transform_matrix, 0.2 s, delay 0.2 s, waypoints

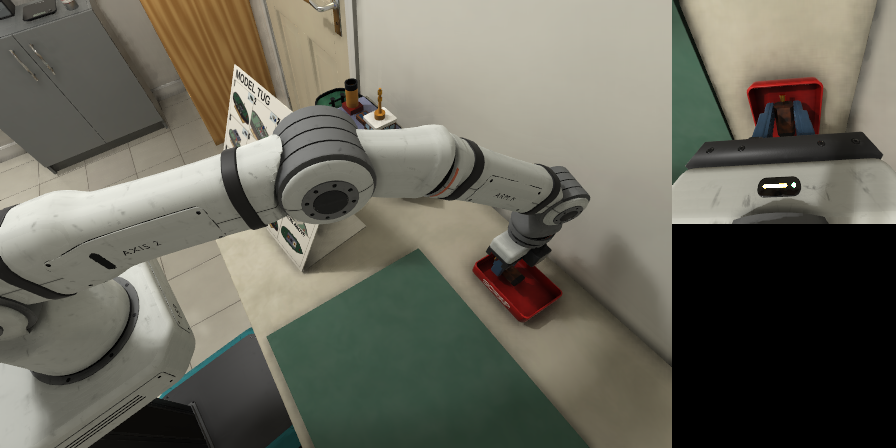R 722 -304 36, -1 1 -100, 99 -12 -1, 26. Base. Camera 307 -386 675, 28 50 -82, 79 -60 -10
matrix: 0.125 0.992 -0.007 0.722 0.992 -0.125 0.009 -0.304 0.008 -0.008 -1.000 0.036; gripper: 0.026
base: 0.000 0.000 0.000

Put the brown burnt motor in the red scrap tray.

matrix: 0.125 0.992 -0.004 0.722 0.992 -0.125 0.007 -0.304 0.006 -0.005 -1.000 0.020; gripper: 0.017
